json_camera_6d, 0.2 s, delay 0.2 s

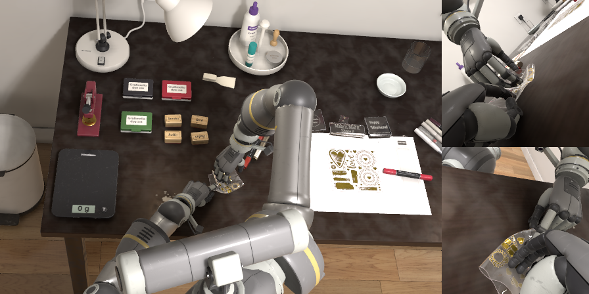R 38 82 1876, 11 45 89, -75 62 -22, 35, tips 12 15 104, 18 62 105, 4 63 105, -11 64 102, -23 65 92. L -49 151 1855, 9 27 96, -55 82 -18, 0, tips 27 -65 80, 24 -94 102, 5 -33 54, -8 -32 50, -18 -32 46. Camera 2360, 12 -56 -82
{"right": {"position": [0.038, 0.082, 1.876], "rotation": [0.648, 0.643, -0.409, -0.753, 0.620, -0.218], "gripper": 0.035, "thumb": [0.012, 0.015, 0.104], "index": [0.018, 0.062, 0.105], "middle": [0.004, 0.063, 0.105], "ring": [-0.011, 0.064, 0.102], "little": [-0.023, 0.065, 0.092]}, "left": {"position": [-0.049, 0.151, 1.855], "rotation": [0.831, 0.509, -0.224, -0.548, 0.818, -0.176], "gripper": 0.000, "thumb": [0.027, -0.065, 0.080], "index": [0.024, -0.094, 0.102], "middle": [0.005, -0.033, 0.054], "ring": [-0.008, -0.032, 0.050], "little": [-0.018, -0.032, 0.046]}}

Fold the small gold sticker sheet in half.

{"right": {"position": [0.039, 0.080, 1.875], "rotation": [0.649, 0.642, -0.409, -0.755, 0.612, -0.236], "gripper": 0.039, "thumb": [0.013, 0.015, 0.104], "index": [0.018, 0.070, 0.106], "middle": [0.003, 0.064, 0.106], "ring": [-0.011, 0.064, 0.102], "little": [-0.023, 0.065, 0.092]}, "left": {"position": [-0.049, 0.151, 1.857], "rotation": [0.831, 0.509, -0.223, -0.549, 0.817, -0.179], "gripper": 0.000, "thumb": [0.027, -0.066, 0.079], "index": [0.025, -0.093, 0.102], "middle": [0.004, -0.033, 0.054], "ring": [-0.008, -0.032, 0.049], "little": [-0.019, -0.031, 0.046]}}
